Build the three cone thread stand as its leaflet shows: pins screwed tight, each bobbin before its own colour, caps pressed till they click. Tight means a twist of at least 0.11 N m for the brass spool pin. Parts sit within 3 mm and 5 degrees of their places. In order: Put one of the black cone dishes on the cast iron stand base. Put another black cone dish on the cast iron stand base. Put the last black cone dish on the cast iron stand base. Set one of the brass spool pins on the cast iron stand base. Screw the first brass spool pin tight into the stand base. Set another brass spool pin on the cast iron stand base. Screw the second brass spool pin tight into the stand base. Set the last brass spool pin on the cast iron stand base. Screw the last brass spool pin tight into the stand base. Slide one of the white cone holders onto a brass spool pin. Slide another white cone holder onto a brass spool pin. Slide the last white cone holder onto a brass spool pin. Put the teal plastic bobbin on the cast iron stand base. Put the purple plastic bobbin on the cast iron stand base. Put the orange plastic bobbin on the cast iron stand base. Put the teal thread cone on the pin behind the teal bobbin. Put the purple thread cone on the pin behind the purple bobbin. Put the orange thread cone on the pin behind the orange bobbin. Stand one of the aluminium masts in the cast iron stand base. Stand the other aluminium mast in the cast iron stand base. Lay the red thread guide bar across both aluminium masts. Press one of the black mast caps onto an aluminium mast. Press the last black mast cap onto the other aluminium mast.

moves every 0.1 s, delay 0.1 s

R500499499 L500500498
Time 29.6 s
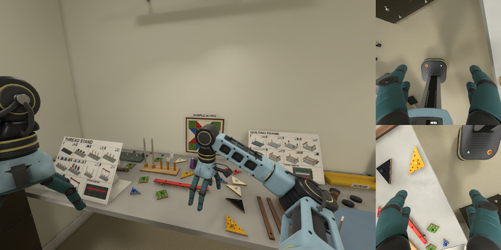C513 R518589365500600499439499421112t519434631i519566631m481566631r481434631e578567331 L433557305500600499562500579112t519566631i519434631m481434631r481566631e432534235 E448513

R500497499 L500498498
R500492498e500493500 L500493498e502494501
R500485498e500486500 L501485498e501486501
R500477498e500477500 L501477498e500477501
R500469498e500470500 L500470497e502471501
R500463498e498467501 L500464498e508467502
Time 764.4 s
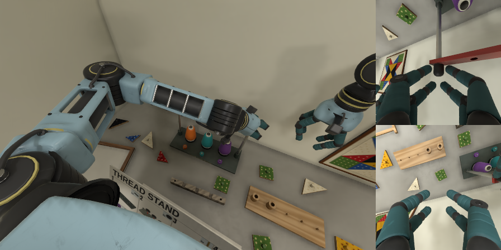C550 R593588316499600500425499566030t519477631i519523631m481523631r481478631e617549244 L560595334566561543445500584031t518524630i519477630m481482631r481517631e450555331 E528550

Lt501500500m500493500r500507500
L500499499
Rt500499500i500501500m500501500r500498500 L499497499i500499500r500503500
R499498497 L496492497t500501500i500499500e498494500
R499497494t500496500i500504500m500504500r500495500 L491486495m500499500e494490500
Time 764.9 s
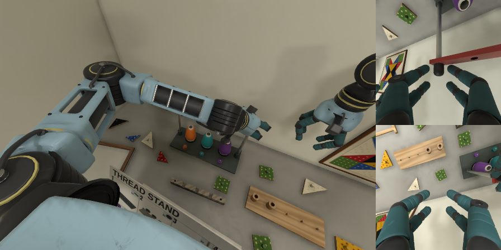C550 R593588316499600500425499566031t519476631i519524631m481523631r481477631e617549244 L560595334566561543445500584033t519524631i519475631m481476631r481524631e450555331 E528550

R500495490 L484477492i500499500r500501500e487486500
R500494487t500495500i500505500m500505500r500495500e502501497 L477470490t500505500i500495500m500495500r500505500e480484499
R501491484t500495500i500505500m500506500r500495500e505500490 L467467493e468483497
R501490482t500495500i500505500m500506500r500495500 L458468497500499501500t500506500i500494500m500494500r500506500
R501490481t500494500i500507500m500507500r500493500 L449473503499498502500t500506500i500493500m500493500r500507500
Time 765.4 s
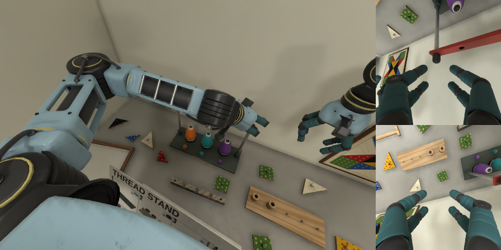C550 R593586311499600500425499566044t519469631i519530631m481530631r481470631e619549241 L550584332566561543445500584043t519530631i519471631m481471631r481529631e441549330 E528550

R500490480 L444477507498497502500t500506500i500494500m500494500r500506500
R500491480t500493500i500508500m500507500r500492500 L441480509498497502500t500508500i500492500m500491500r500509500
R500490480r500495500 L440482511498497503500t500505500m500494500r500506500
R501490480t500492500i500508500m500508500r500492500 L440485512499497503500t500508500i500491500m500491500r500509500
R501489480t500495500 L440487513498497503500t500505500i500494500m500495500r500505500
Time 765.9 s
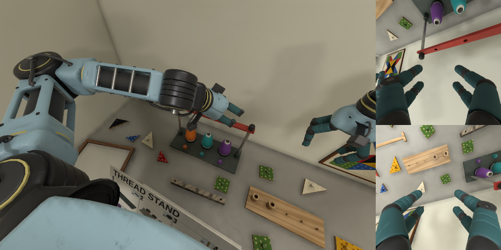C550 R594583304499600501425499566063t518460632i519539631m481539631r481461631e622548235 L529577335563564544442500582062t519539631i519461631m481461631r481539631e419547322 E528550

R502489480t500493500i500508500m500508500r500492500 L440491516498496503500t500506500i500493500m500493500r500507500
R502489480t500495500m500506500r500494500e504493486 L440493519497496503500t500505500i500495500m500495500r500505500
R502489481t500493500i500508500m500508500r500492500e504492485 L441495521497496504500t500505500i500495500m500494500r500506500
R501490482t500494500i500506500m500506500 L440496523497495504500t500505500i500495500m500495500r500505500
R500491484t500494500i500506500m500506500r500494500 L440497524497495504500t500504500i500495500m500495500r500505500
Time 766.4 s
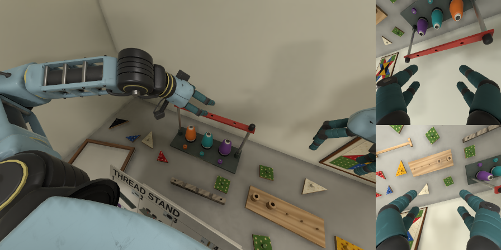C550 R595578297499600501425499566083t518450632i519549631m481549631r481451631e624545229 L506574342558568545438501579079t519548631i519453631m481453631r481547631e399548305 E528550

R500492486t500495500i500505500m500505500r500495500 L440498525497495504500t500505500i500495500m500495500r500505500
R500494489m500504500 L441498524497495504500
R500496491e501500497 L444498523498496504500t500503500i500496500m500496500r500504500e482508464
R500497494e501500497 L450498520498496503500e487508471
L457498517498497503500t500502500r500503500
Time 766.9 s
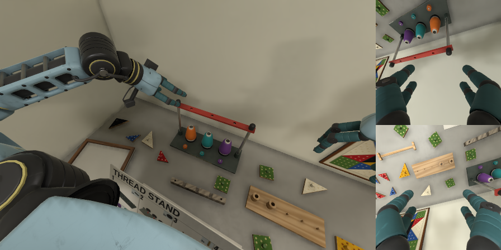C550 R595576293499600500425499566092t518446632i519554631m481554631r481446631e625545226 L483573351552572546434500575090t519553631i519447631m481447631r481553631e390551289 E528550

L466498513498497502500
R500500498 L475498509i500499500m500499500r500501500
L484499505
L492499502500499501500
hold
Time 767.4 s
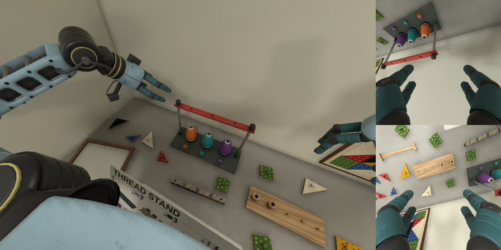C550 R595576293499600500425499566092t518446632i519554631m481554631r481446631e625545226 L474573355550574546432501573092t519554631i519446631m481446631r481554631e388552284 E528550

hold
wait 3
L501499498
hold
hold
hold
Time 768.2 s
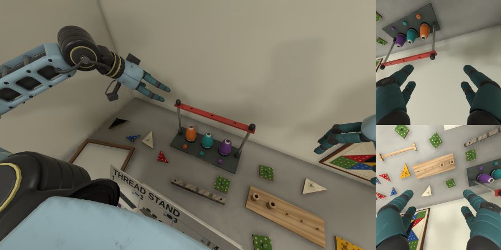C550 R595576293499600500425499566092t518446632i519554631m481554631r481446631e625545226 L473573355549574546432500573092t519554631i519446631m481446631r481554631e388552284 E528550

hold
hold
hold
hold
hold
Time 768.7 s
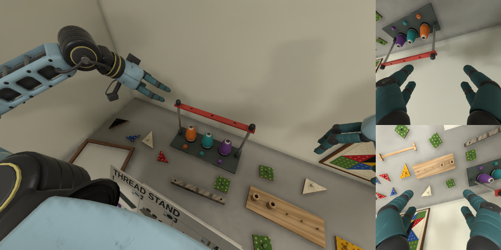C550 R595576293499600500425499566092t518446632i519554631m481554631r481446631e625545226 L474573355549574546432500573092t519554631i519446631m481446631r481554631e388552284 E528550

hold
hold
